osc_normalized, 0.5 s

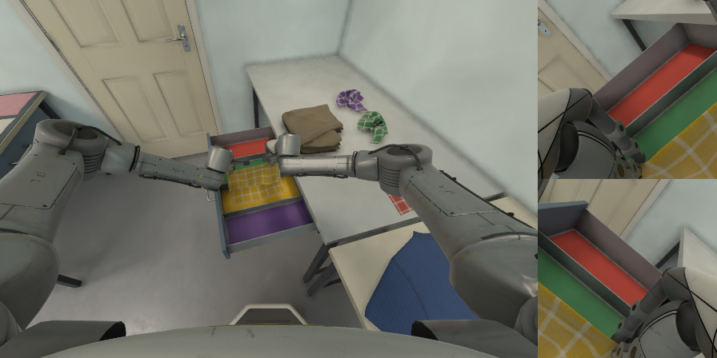R 755 -11 807, 7 2 -100, 93 36 7, 0, tips 17 40 135, 24 53 135, 7 59 136, -11 51 131. L 707 165 808, 7 2 -100, -98 -16 -7, 0, tips 18 -45 134, 27 -56 136, 6 -54 135, -11 -51 132. Base. Head 0 52. Camera 133 1 1470, 62 0 -79, 0 -100 0

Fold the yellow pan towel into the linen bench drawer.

[0.017, 0.009, -0.072, 0.051, -0.179, 0.002, 1.00, 0.000, 0.000, 0.000, 0.000, 0.000, 0.000, 0.000, 0.000, 0.000, 0.000, 0.000, 0.000, -0.004, 0.007, -0.079, 0.051, -0.180, 0.002, 1.00, 0.000, 0.000, 0.000, 0.000, 0.000, 0.000, 0.000, 0.000, 0.000, 0.000, 0.000, 0.000, 0.000, 0.000, 0.000, 0.000, 0.000]
